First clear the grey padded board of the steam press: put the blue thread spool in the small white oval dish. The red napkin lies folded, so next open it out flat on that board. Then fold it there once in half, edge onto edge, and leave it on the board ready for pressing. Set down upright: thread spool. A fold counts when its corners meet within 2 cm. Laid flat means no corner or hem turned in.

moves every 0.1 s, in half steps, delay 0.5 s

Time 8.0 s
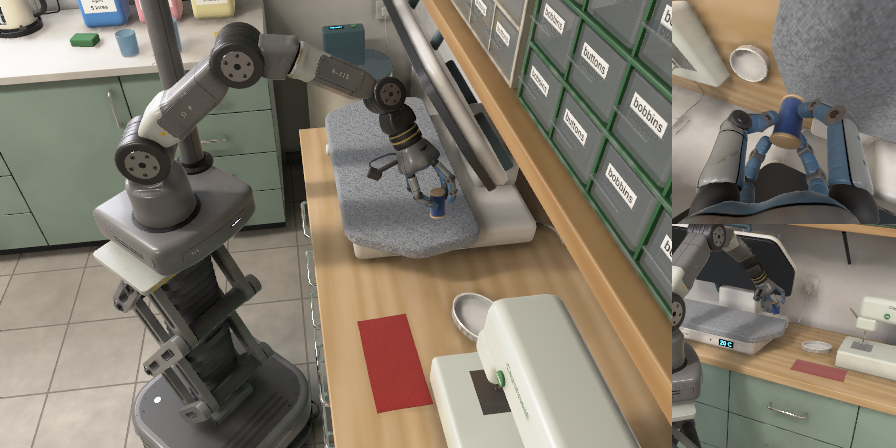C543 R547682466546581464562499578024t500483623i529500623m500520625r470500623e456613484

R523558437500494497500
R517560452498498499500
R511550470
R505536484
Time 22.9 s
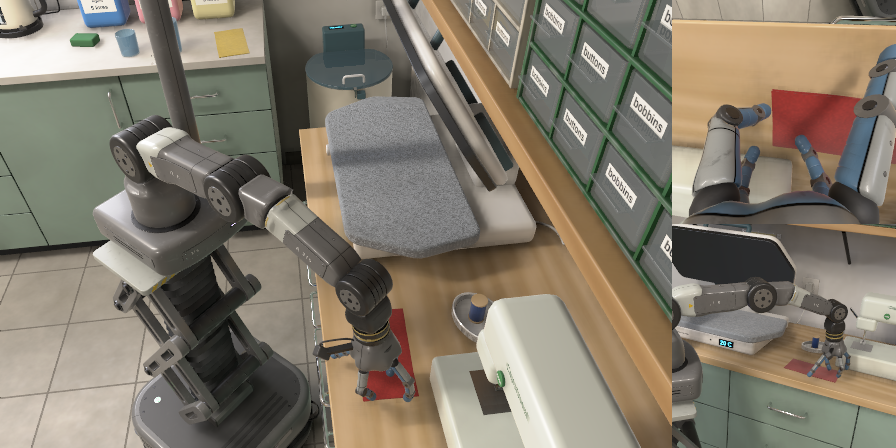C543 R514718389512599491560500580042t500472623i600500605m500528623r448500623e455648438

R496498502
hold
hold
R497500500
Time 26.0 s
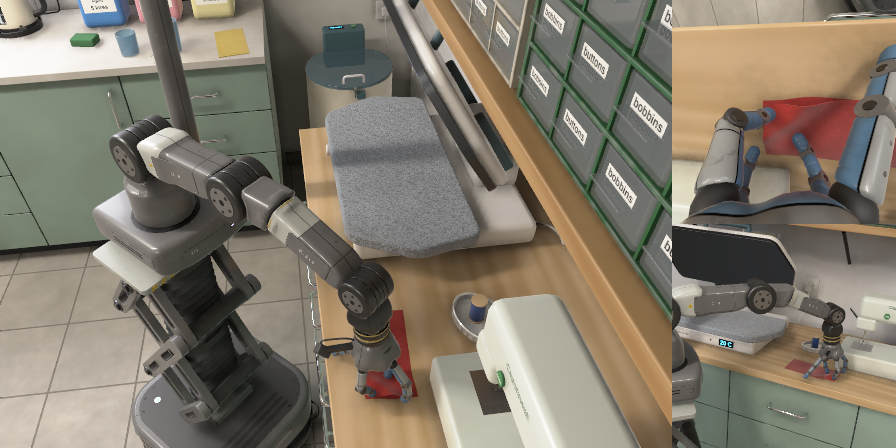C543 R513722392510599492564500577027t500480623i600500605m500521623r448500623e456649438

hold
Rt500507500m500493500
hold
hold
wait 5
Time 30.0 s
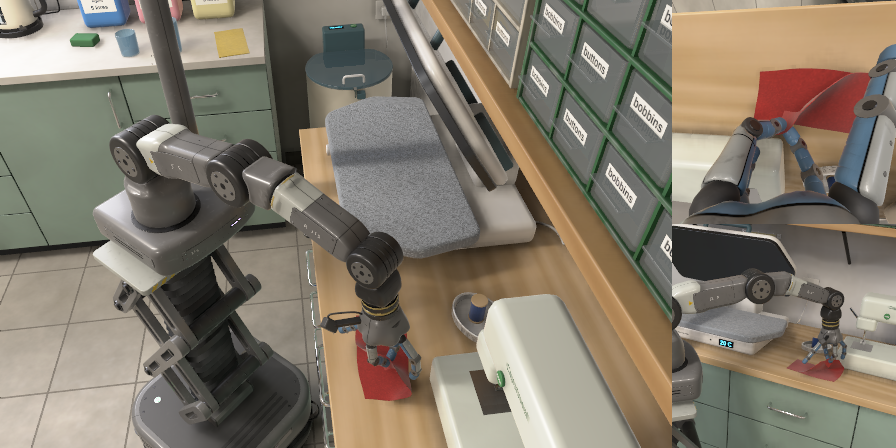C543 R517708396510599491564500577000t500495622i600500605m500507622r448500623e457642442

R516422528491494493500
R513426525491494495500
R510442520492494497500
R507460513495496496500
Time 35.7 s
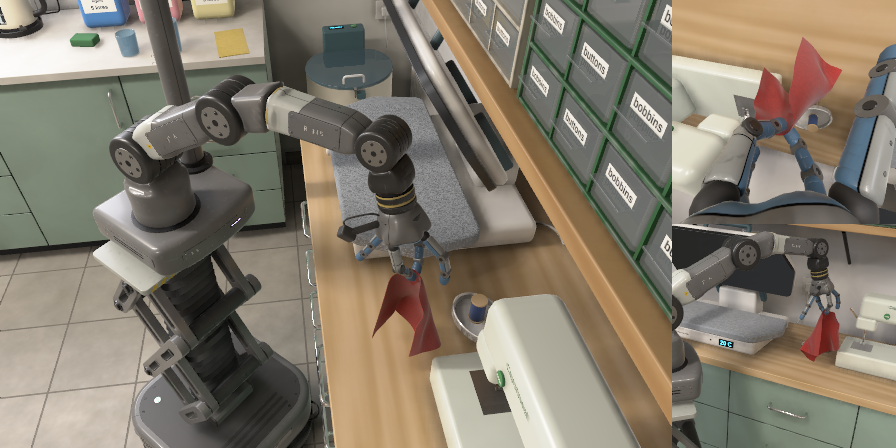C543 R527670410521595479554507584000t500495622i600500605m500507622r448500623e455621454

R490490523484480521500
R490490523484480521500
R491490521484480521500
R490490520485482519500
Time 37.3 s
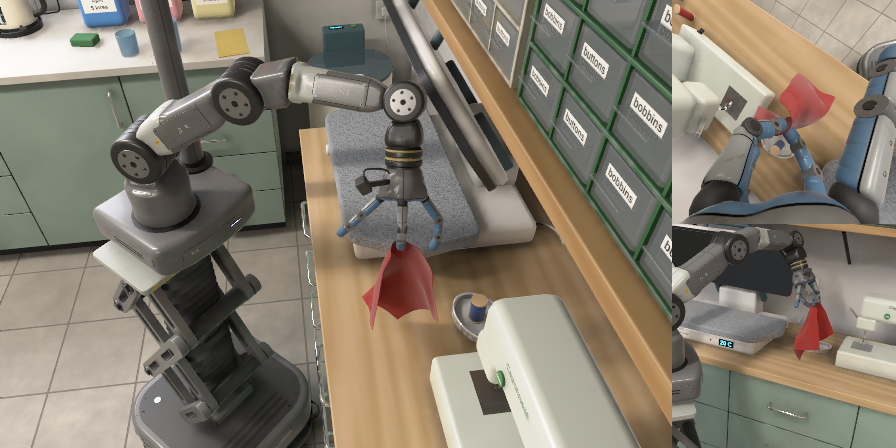C543 R523665422496588453508547588000t500495622i600500605m500507622r448500623e459619467

hold
hold
hold
hold
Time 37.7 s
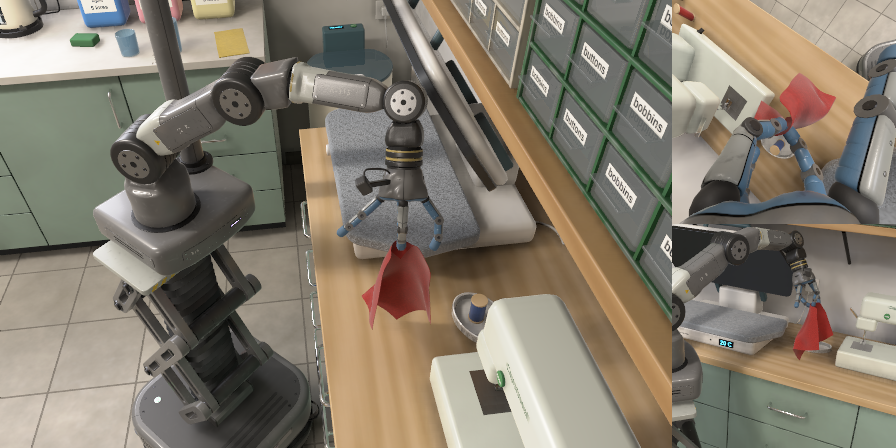C543 R523665422496588453508547588000t500495622i600500605m500507622r448500623e459619467

hold
hold
R495502509497494500500
R494506521496486499500
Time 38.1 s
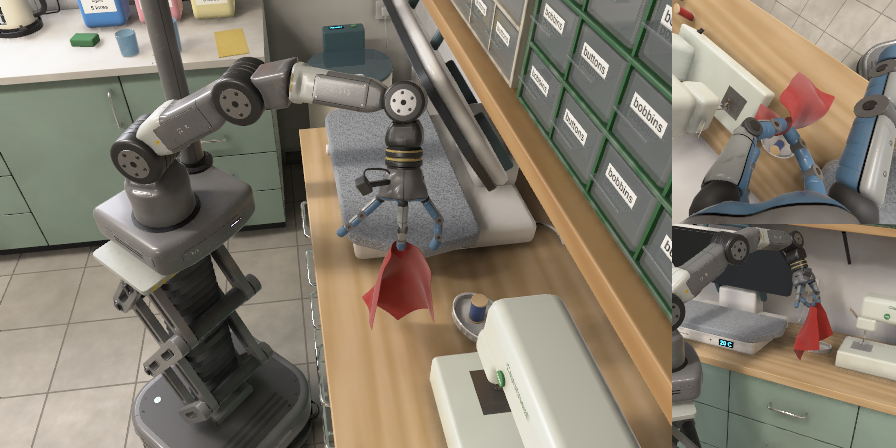C543 R523665422496588453508547588000t500495622i600500605m500507622r448500623e459619467

R491512534496478499500
R491518544496472499500
R491520551494466498500
R491522554494464498500
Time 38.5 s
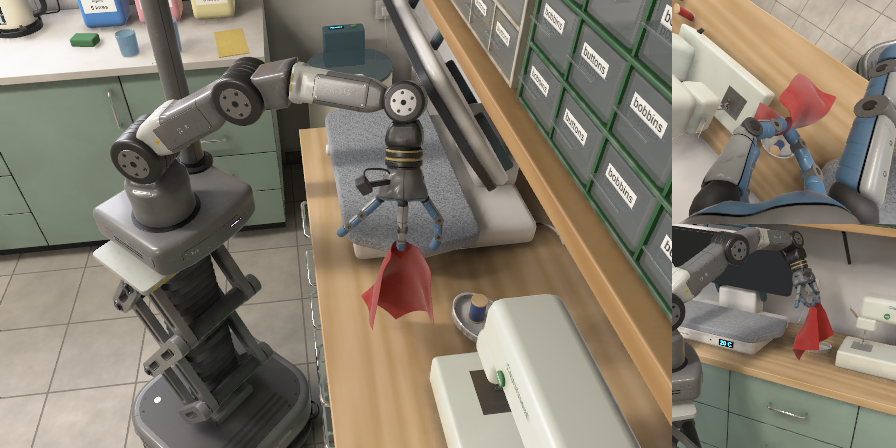C543 R523666422496588453507547588000t500495622i600500605m500507622r448500623e458618467

R491522554493464499500
R494522554493464499500
R498522552494466498500
R503522548492468497500
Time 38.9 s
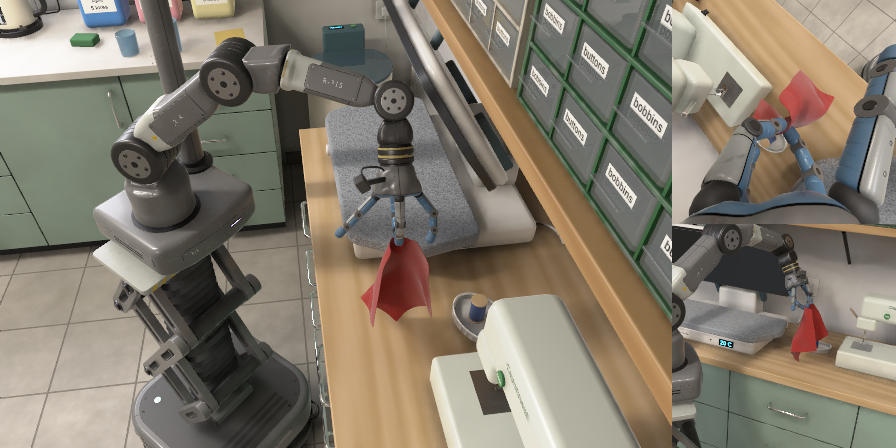C543 R522669430506586449492551586000t500495622i600500605m500507622r448500623e451609473

R507522546492472494500
R512522547492474494500
R517522546492476494500
R521522544493476492500
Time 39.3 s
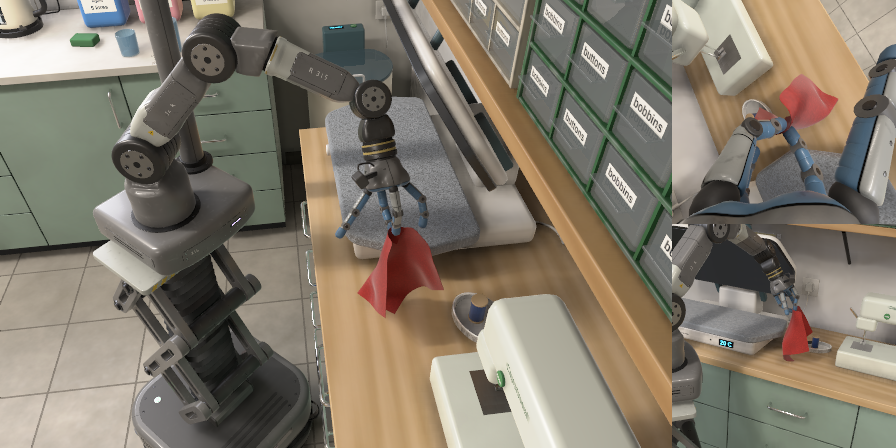C543 R522675442520583448470556577000t500495622i600500605m500507622r448500623e446603478

R523522546493476492500
R521522544493476492500
R522522543493478492500
R522520543493478492500
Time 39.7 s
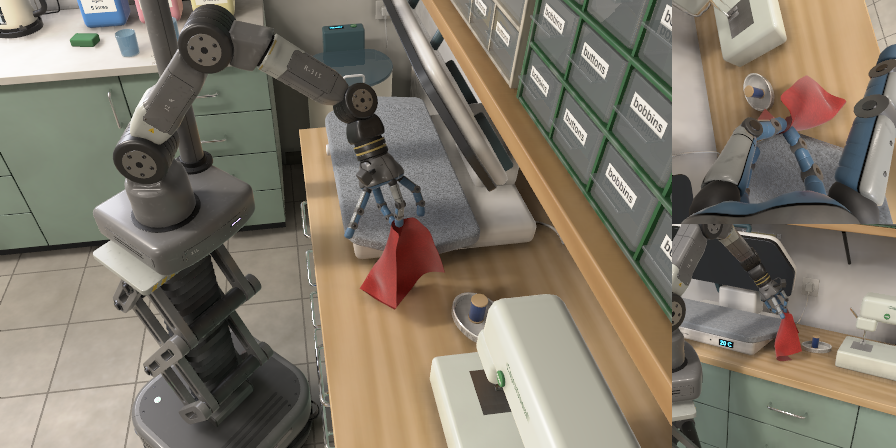C543 R524679451533579448458561567000t500495622i600500605m500507622r448500623e445602481

R518520545492476494500
R514520547492476494500
R510516549
R508514549500498500500
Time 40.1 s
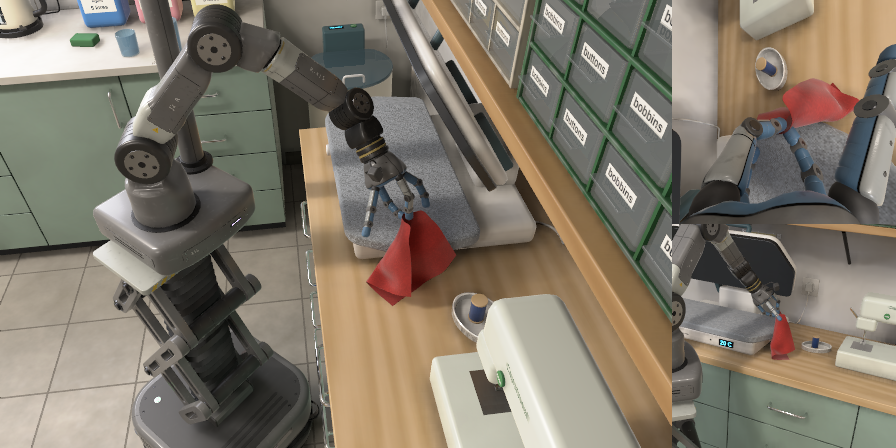C543 R530685460546574451450567555000t500495622i600500605m500507622r448500623e447604485

R505512549503506502500
R501510551505510504500
R497510556505510504500
R494510556505510504500
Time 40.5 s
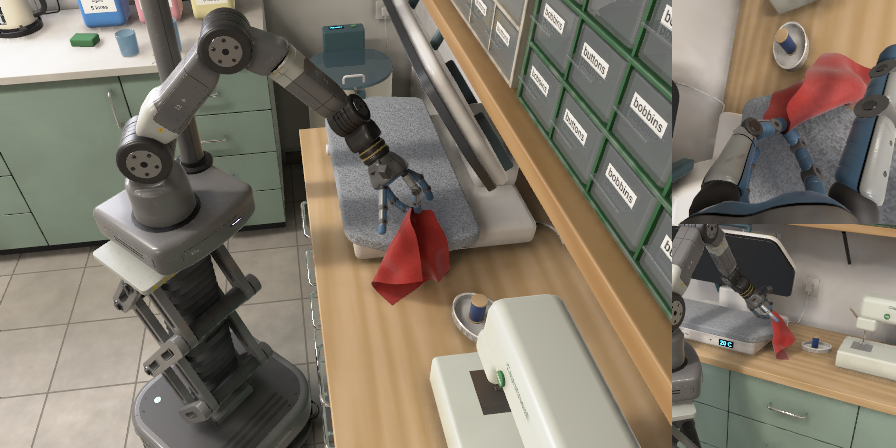C543 R536689470558568455445573541000t500495622i600500605m500507622r448500623e450607489

R491508554504510505500
R490506553504510505500
R485504555505510504500
R480504555505510504500
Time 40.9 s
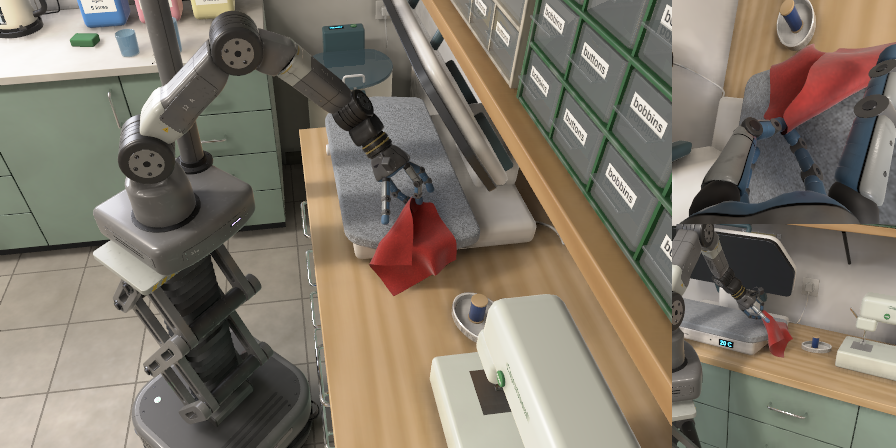C543 R537693483555570455446571545000t500495622i600500605m500507622r448500623e453612496

R474502556505512504500
R470500555505512504500
R467498555505512504500
R467498553505512504500
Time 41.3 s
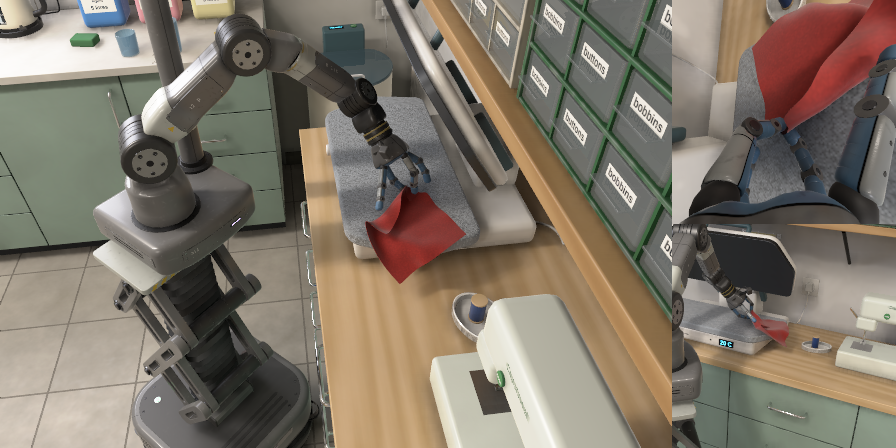C543 R535696495549574453447568551000t500495622i600500605m500507622r448500623e454616503

R470498545505510504500
R477498533502508504500
R487498517
hold
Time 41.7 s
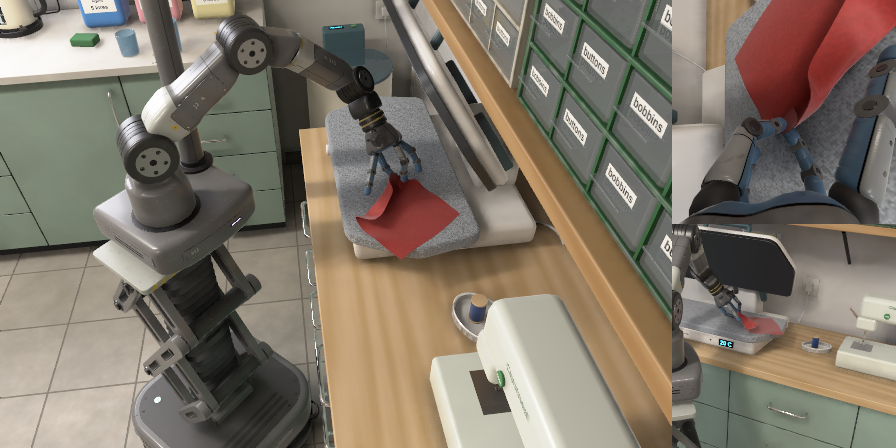C543 R530696508542577452450564558000t500495622i600500605m500507622r448500623e453618509

hold
hold
hold
hold
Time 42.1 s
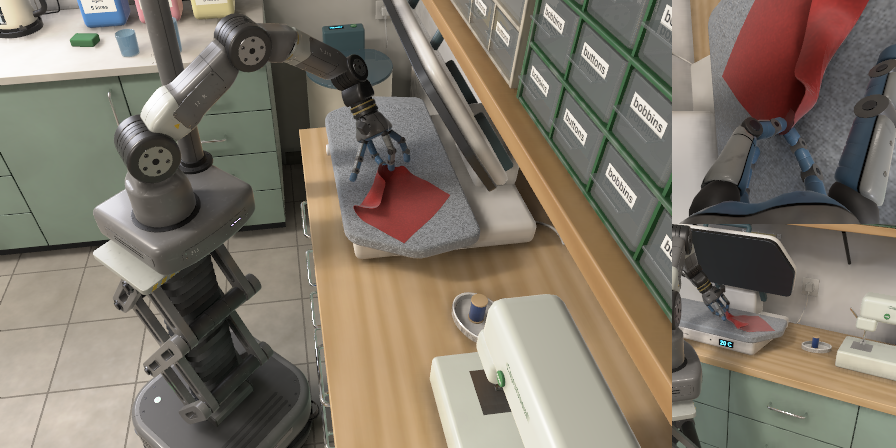C543 R525697516537579451452562562000t500495622i600500605m500507622r448500623e452619513

R498496499
hold
R498498499
R498498499
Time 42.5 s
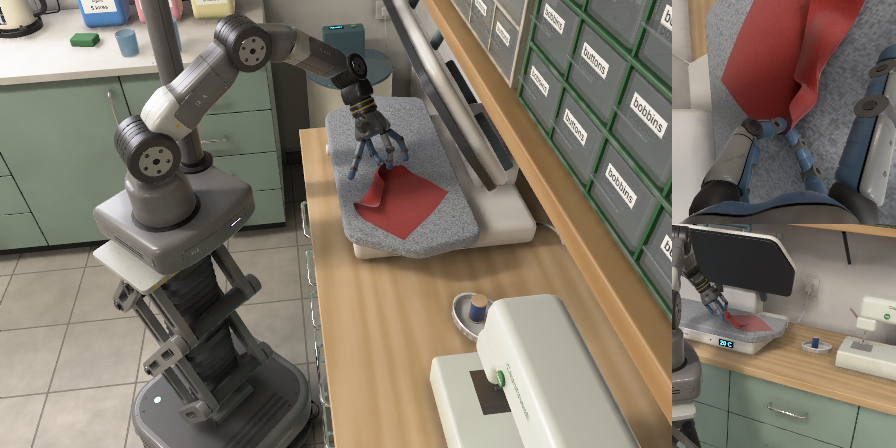C543 R524697517537579450452562562000t500495622i600500605m500507622r448500623e452619513

hold
hold
hold
hold
hold
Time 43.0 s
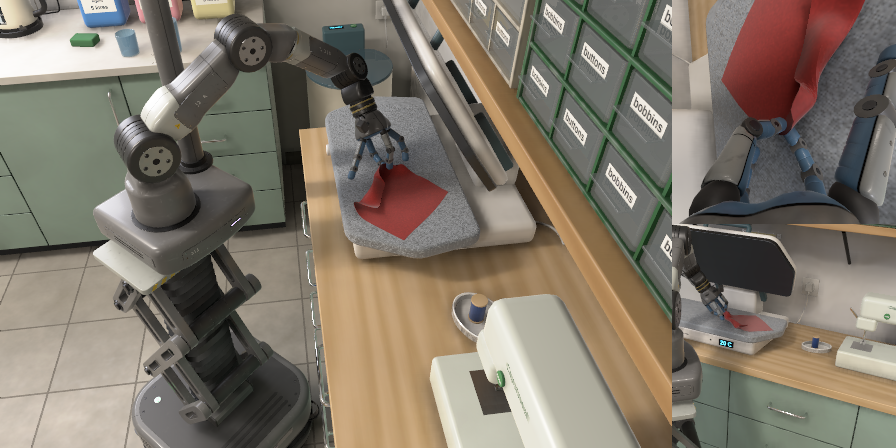C543 R524697517537579450452562562000t500495622i600500605m500507622r448500623e452619513

hold
hold
hold
hold
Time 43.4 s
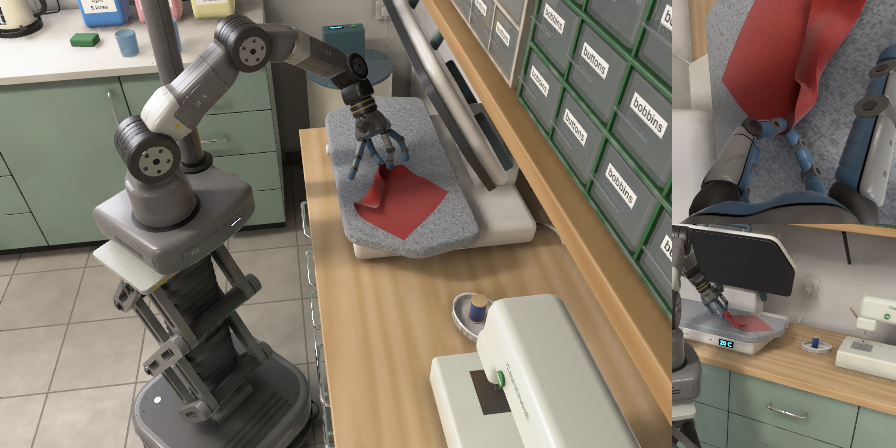C543 R524697517537579450452562562000t500495622i600500605m500507622r448500623e452619513

hold
hold
hold
hold
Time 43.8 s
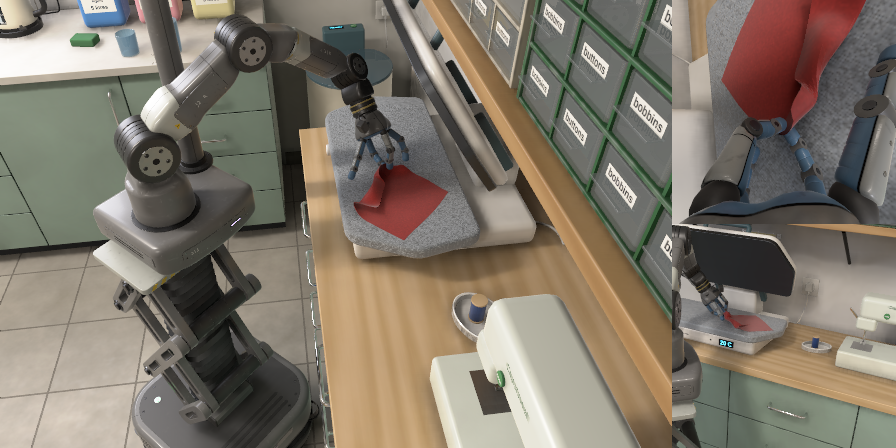C543 R524697517537579450452562562000t500495622i600500605m500507622r448500623e452619513

hold
hold
hold
hold
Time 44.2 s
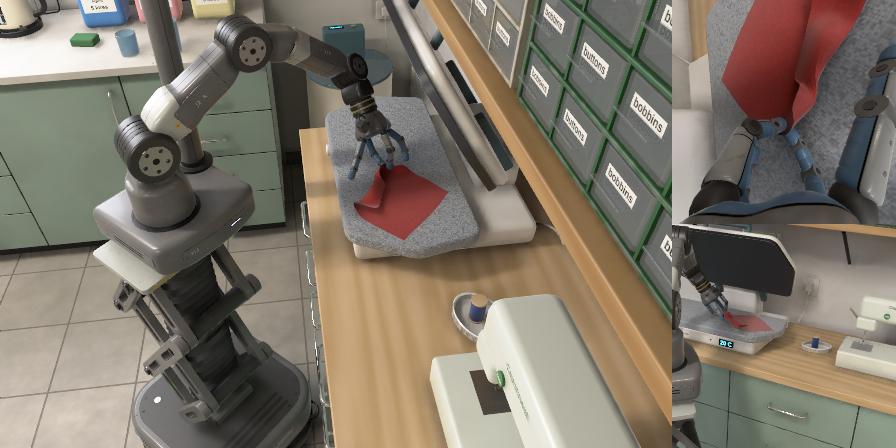C543 R524697517537579450452562562000t500495622i600500605m500507622r448500623e452619513

hold
hold
hold
hold
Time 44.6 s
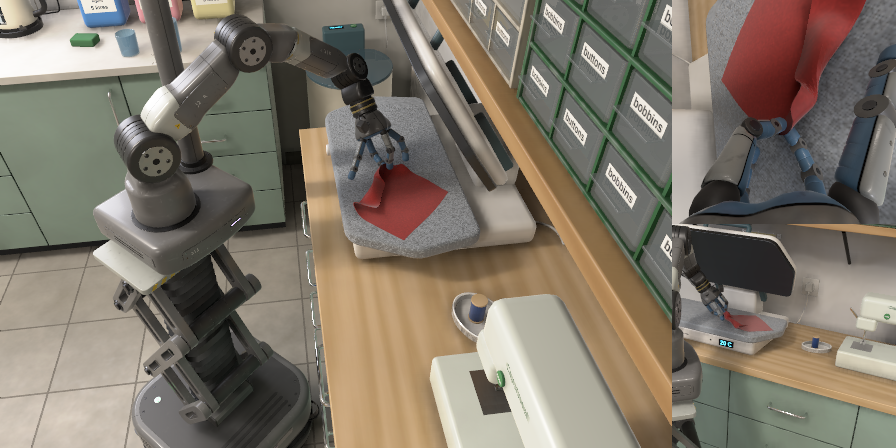C543 R524697517537579450452562562000t500495622i600500605m500507622r448500623e452619513

hold
hold
hold
hold
hold
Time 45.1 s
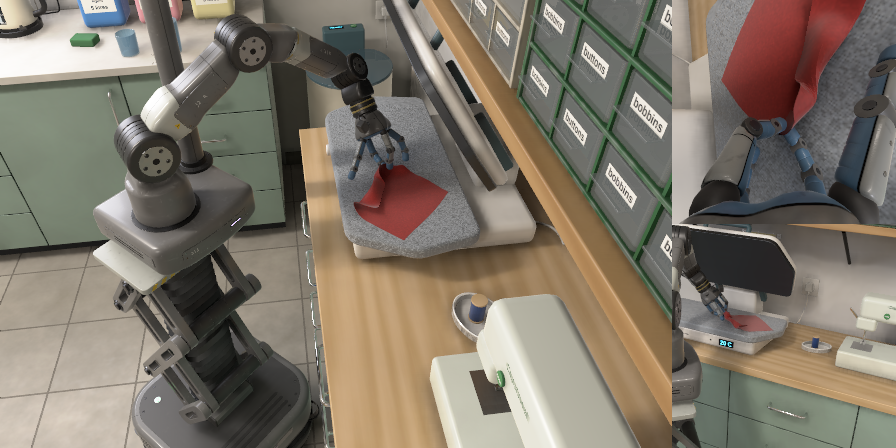C543 R524697517537579450452562562000t500495622i600500605m500507622r448500623e452619513

hold
hold
hold
hold
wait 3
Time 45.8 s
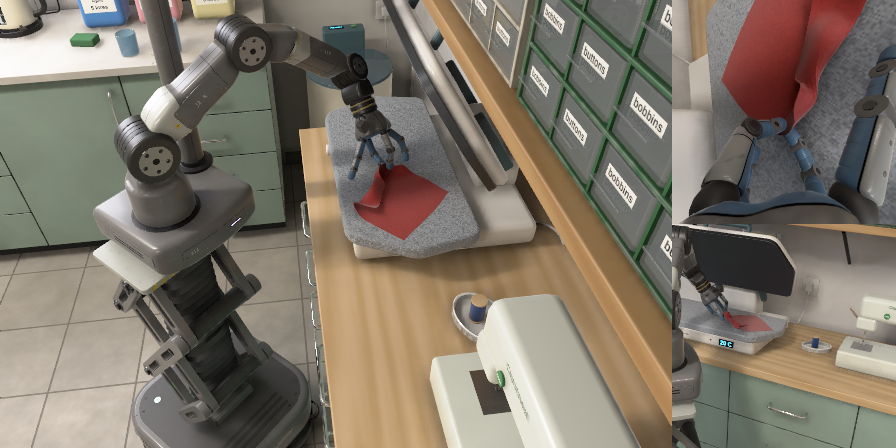C543 R524697517537579450452562562000t500495622i600500605m500507622r448500623e452619513

hold
hold
hold
hold
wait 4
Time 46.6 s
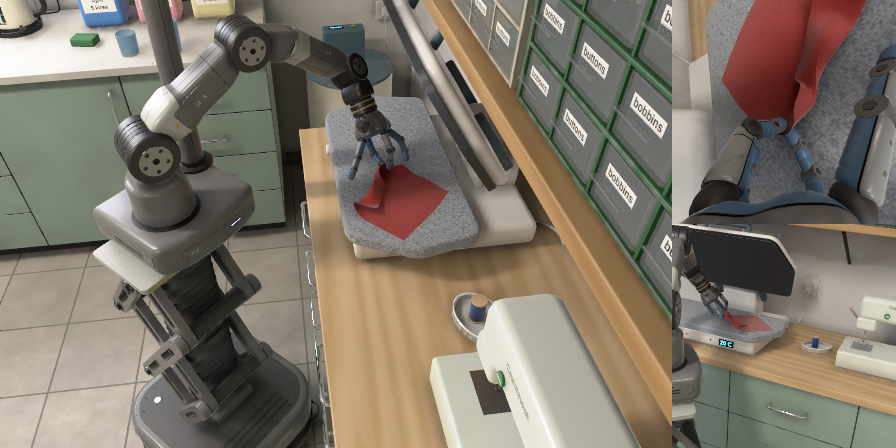C543 R524697517537579450452562562000t500495622i600500605m500507622r448500623e452619513

hold
hold
hold
hold
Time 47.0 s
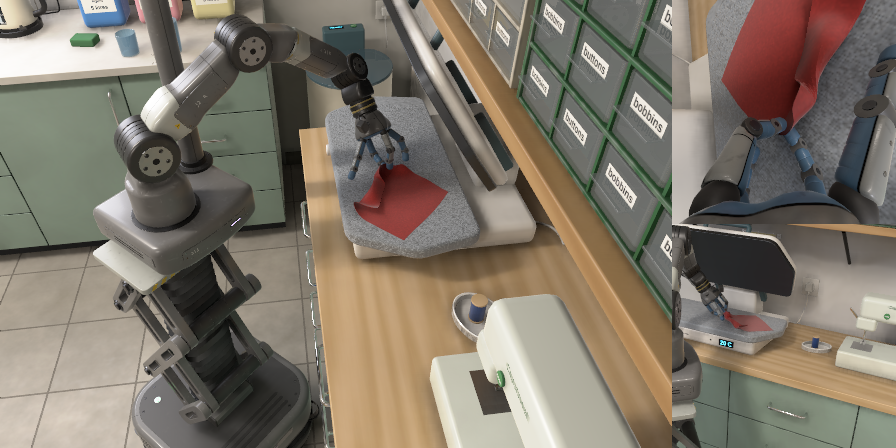C543 R524697517537579450452562562000t500495622i600500605m500507622r448500623e452619513

hold
hold
hold
hold
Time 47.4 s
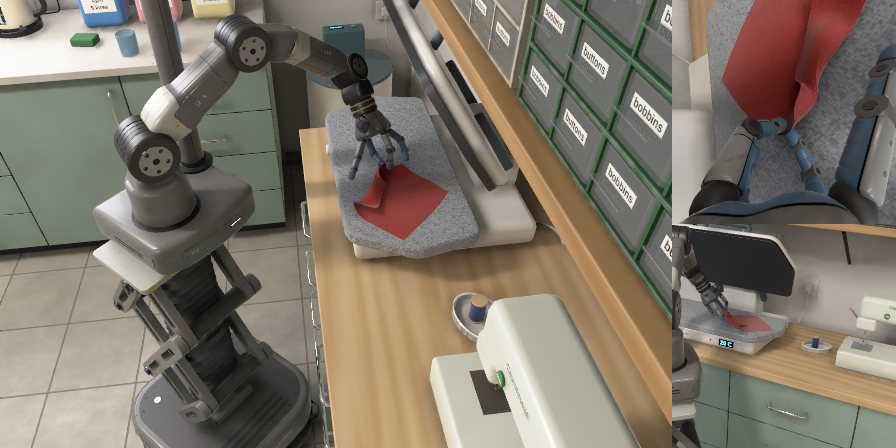C543 R524697517537579450452562562000t500495622i600500605m500507622r448500623e452619513

hold
hold
hold
hold
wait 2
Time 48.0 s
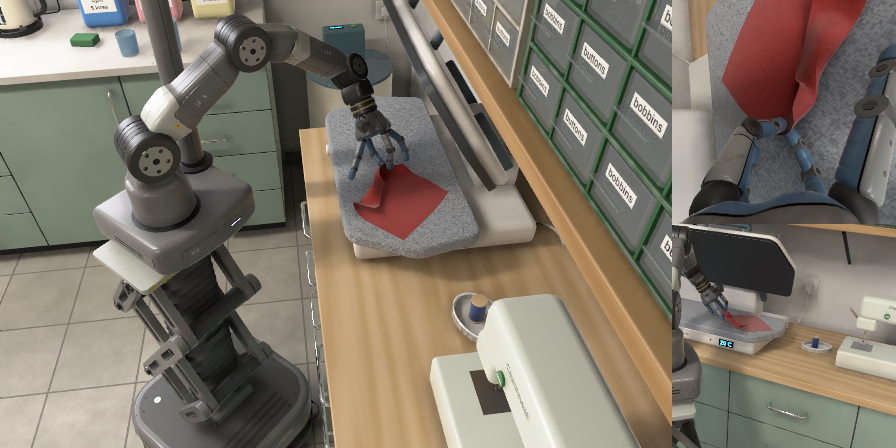C543 R524697517537579450452562562000t500495622i600500605m500507622r448500623e452619513

hold
hold
hold
hold
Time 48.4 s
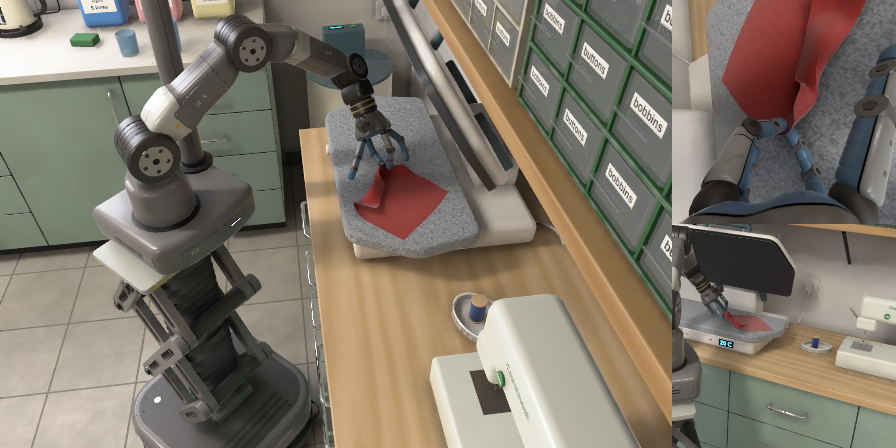C543 R524697517537579450452562562000t500495622i600500605m500507622r448500623e452619513

hold
hold
hold
hold
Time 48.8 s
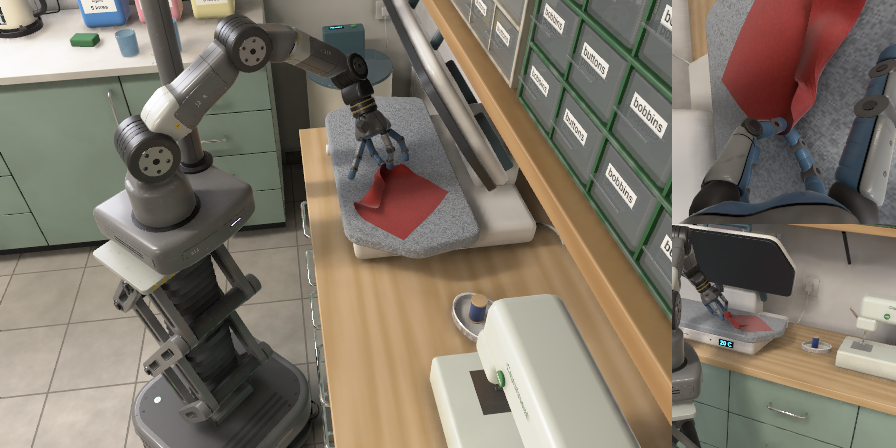C543 R524697517537579450452562562000t500495622i600500605m500507622r448500623e452619513

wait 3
Rt500487500m500508500r494500501
Rr487500498
Rt500485500m500508500r481500495
Rt500481501m500511501r481500494
Rt500481501m500511501r481500493
Rr486500494
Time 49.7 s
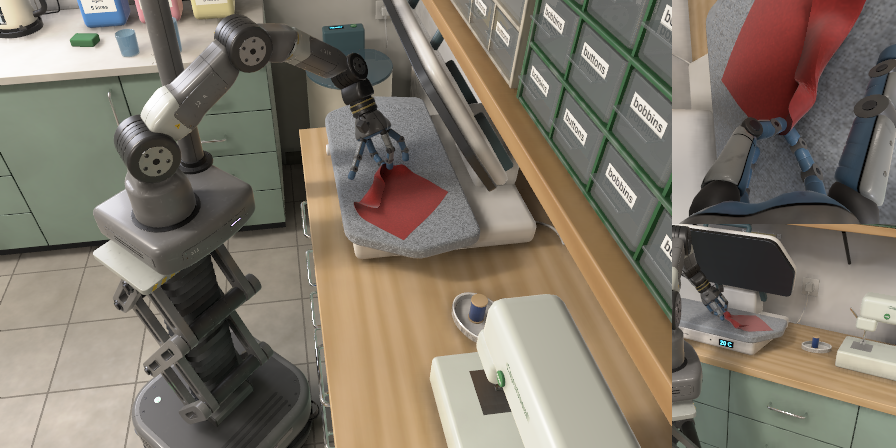C543 R524697517537579450452562562000t500495622i600500605m500507622r448500623e452619513

Rr489500495
Rm500506501r492500496
Rm500509502r494500497
Rm500511503r494500497
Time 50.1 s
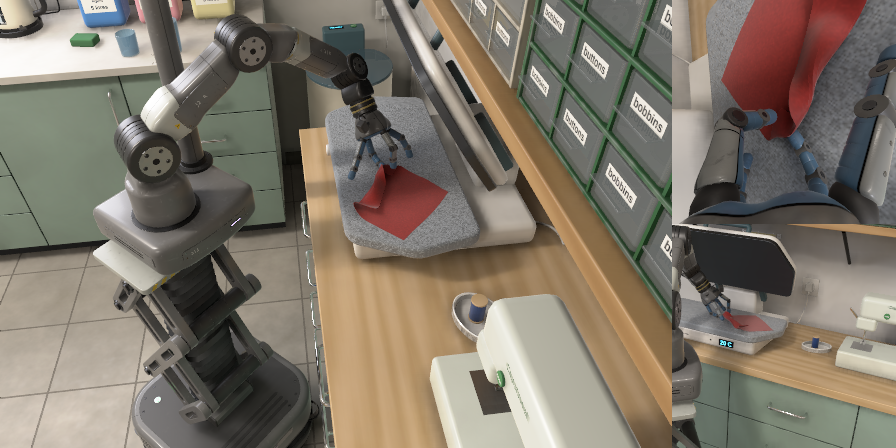C543 R524697517537579450452562562031t500473622i600500605m500518622r428500619e452619513

Rm500513503r494500497
Rm500513503r494500497
Rm500514503r495500497
Rr495500496
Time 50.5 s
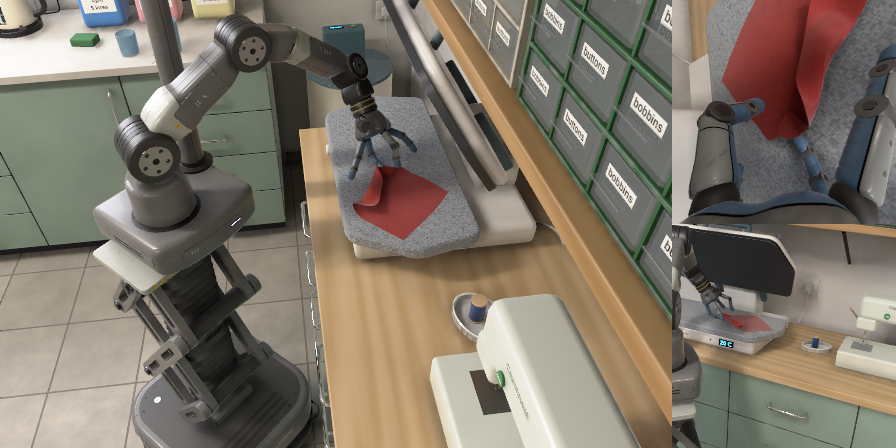C543 R524696517537579451452562562045t500463623i600500605m500522622r415500614e452619513

R497500500502500501500r495500496
R496496502508498503500m500513503r495500496
R496490502512496507500m500512503
R494480501517492513500m500510503
